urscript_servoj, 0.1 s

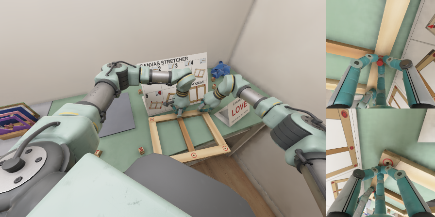R joints 78 5 -87 50 -108 80 -9, 619 51 882, 1 38 -92, -88 -43 -19, 0, tips 0 -6 146, 4 3 146, -6 2 147. L joints 81 31 -92 91 -129 101 113, 529 155 886, 0 1 -100, 11 99 1, 15, tips 0 14 148, 15 -6 148, -14 -6 147. Torso joints 388. Base. Head 27 48. Camera 95 36 1421, 59 30 -75, 45 -89 0
servoj([1.3589, 0.0801, -1.5102, 0.8760, -1.8819, 1.4016, -0.1575]) # right
rq_move(255) # right
set_thumb([0.000, -0.006, 0.146]) # right
set_index([0.004, 0.003, 0.146]) # right
set_middle([-0.006, 0.002, 0.147]) # right
servoj([1.4130, 0.5394, -1.6055, 1.5859, -2.2562, 1.7615, 1.9691]) # left
rq_move(228) # left
set_thumb([0.000, 0.014, 0.148]) # left
set_index([0.015, -0.006, 0.148]) # left
set_middle([-0.014, -0.006, 0.147]) # left
set_torso([0.388])
set_base([0.000, 0.000, 0.0000])
set_head([0.4701, 0.8398])

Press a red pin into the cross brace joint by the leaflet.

servoj([1.3486, 0.0723, -1.5135, 0.8607, -1.8826, 1.3964, -0.1638]) # right
rq_move(169) # right
set_thumb([0.000, 0.023, 0.124]) # right
set_index([-0.031, -0.018, 0.110]) # right
set_middle([0.032, -0.018, 0.109]) # right
servoj([1.4157, 0.5358, -1.6052, 1.5801, -2.2542, 1.7633, 1.9665]) # left
rq_move(216) # left
set_thumb([0.000, 0.018, 0.148]) # left
set_index([0.017, -0.008, 0.148]) # left
set_middle([-0.017, -0.008, 0.147]) # left
set_base([0.000, 0.000, 0.0002])
